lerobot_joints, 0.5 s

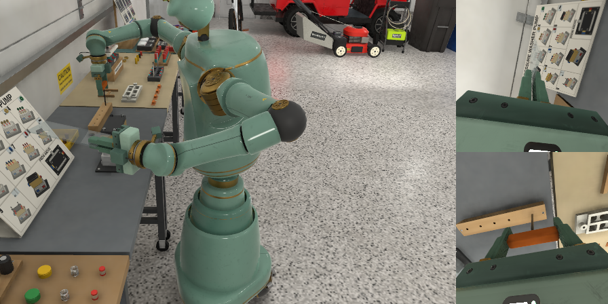R joints 124 74 -119 105 -115 101 10, 446 -420 961, -2 1 -100, -21 -98 0, 79. L joints 70 111 -83 131 44 30 -68, 435 354 1099, 82 -57 0, 0 0 -100, 5. Torso joints 288. Base. Camera 342 1269 1567, -24 -84 -49, -97 25 4
{"right_j1.pos": 124.1, "right_j2.pos": 73.7, "right_j3.pos": -119.3, "right_j4.pos": 104.6, "right_j5.pos": -115.2, "right_j6.pos": 101.4, "right_j7.pos": 9.6, "right_grip.pos": 72, "left_j1.pos": 69.7, "left_j2.pos": 111.1, "left_j3.pos": -82.8, "left_j4.pos": 130.7, "left_j5.pos": 44.4, "left_j6.pos": 30.0, "left_j7.pos": -68.0, "left_grip.pos": 4, "t1.pos": 288.0, "forward.pos": 0.0, "left.pos": 0.0, "turn_left.pos": 0.0}

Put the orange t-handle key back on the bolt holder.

{"right_j1.pos": 122.2, "right_j2.pos": 73.8, "right_j3.pos": -119.3, "right_j4.pos": 104.7, "right_j5.pos": -115.1, "right_j6.pos": 99.0, "right_j7.pos": 10.7, "right_grip.pos": 63, "left_j1.pos": 69.8, "left_j2.pos": 111.1, "left_j3.pos": -83.0, "left_j4.pos": 130.7, "left_j5.pos": 44.5, "left_j6.pos": 30.2, "left_j7.pos": -68.3, "left_grip.pos": 0, "t1.pos": 288.1, "forward.pos": 0.2, "left.pos": 0.0, "turn_left.pos": 0.0}
